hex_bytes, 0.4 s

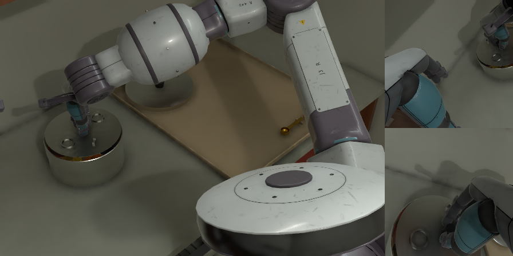R -268 924 1056, -1 100 3, -33 -3 94, 10, tips 22 42 152, 30 73 154, 6 71 154. L -421 784 823, 0 100 0, 25 0 -97, 119, tips 21 14 152, 30 -130 154, 6 -130 154. Base. Camera 1047, 0 66 75, 100 0 0

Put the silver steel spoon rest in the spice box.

7FF80E8457DE7FB800FFF800800800800800800800800800800800800800800800000800800800800800800800800800800800800
